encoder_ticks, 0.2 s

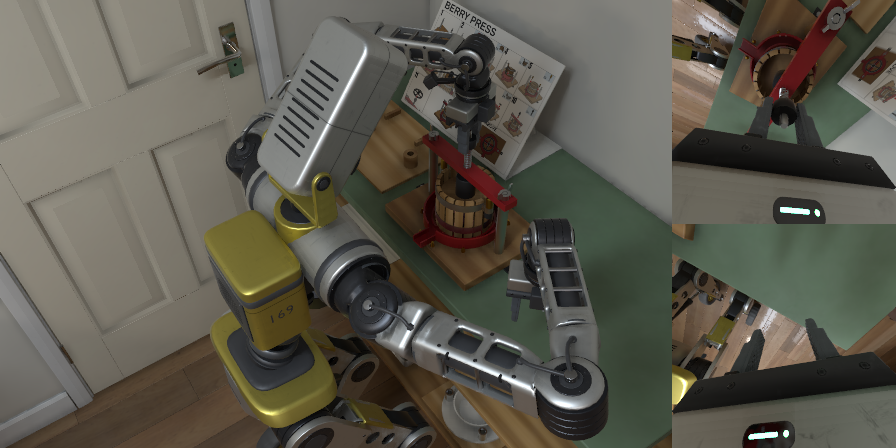R joints 121 71 -116 129 -80 86 12, 330 -271 151, 0 0 -100, 69 -73 0, 58. L joints 113 24 -96 86 -70 96 -9, 460 84 253, 0 1 -100, 94 34 0, 31. Torso joints 329. Base. Camera -283 -771 1198, 31 62 -72, 85 -52 -9
3424,2857,728,3518,1135,3032,2186,58,3330,2322,959,3025,1255,3135,1950,31,329,0,0,2048

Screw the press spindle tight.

3423,2856,727,3518,1134,3031,2185,58,3305,2323,993,3019,1234,3155,1640,0,329,0,0,2048
